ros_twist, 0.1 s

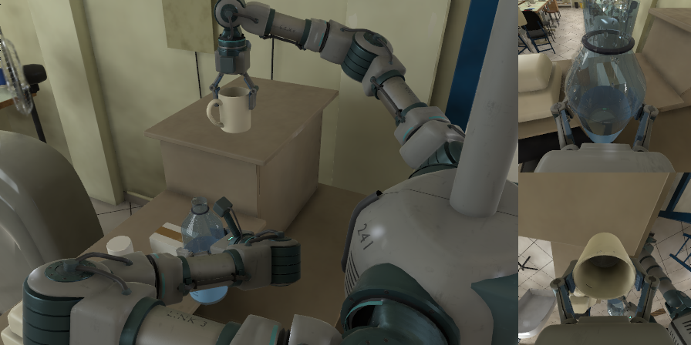R 545 -327 512, 0 1 -100, -97 -26 0, 78. L 432 -8 352, 92 -18 -35, -20 -98 -1, 76. Base. Camera 0 489 901, 43 -74 -51, -87 -50 -1

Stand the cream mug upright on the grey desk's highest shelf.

right_twist: {linear: {x: 0.065, y: -0.127, z: -0.051}, angular: {x: -0.01, y: -0.01, z: 0.07}}
right_gripper: {position: 0.068}
left_twist: {linear: {x: 0.000, y: 0.000, z: 0.000}, angular: {x: 0.00, y: 0.00, z: 0.00}}
left_gripper: {position: 0.066}
cmd_vel: {linear: {x: 0.000, y: 0.000}, angular: {z: 0.00}}
